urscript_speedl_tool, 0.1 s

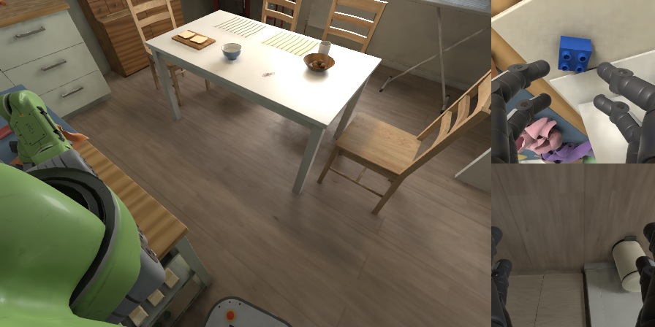R 590 698 -196, 16 98 -13, 63 0 77, 126, tips 18 -74 147, 18 74 147, -18 74 147, -18 -74 147. L -667 597 422, -36 91 -18, 44 0 -90, 43, tips 18 30 147, 18 -30 147, -18 -30 147, -18 30 147. Base. Head 24 52. Camera 1516, 0 79 61, 100 0 0

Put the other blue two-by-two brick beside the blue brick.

speedl(in_tool([0.000, 0.000, 0.000, 0.00, 0.00, 0.00]), a=5) # right
rq_move(0) # right
set_thumb([0.000, 0.000, 0.000]) # right
set_index([0.000, 0.000, 0.000]) # right
set_middle([0.000, 0.000, 0.000]) # right
set_ring([0.000, 0.000, 0.000]) # right
speedl(in_tool([0.014, -0.004, 0.069, 0.06, 0.00, 0.14]), a=5) # left
rq_move(167) # left
set_thumb([0.000, 0.000, 0.000]) # left
set_index([0.000, 0.000, 0.000]) # left
set_middle([0.000, 0.000, 0.000]) # left
set_ring([0.000, 0.000, 0.000]) # left
set_base([0.000, 0.000, 0.00])
set_head([0.00, 0.00])
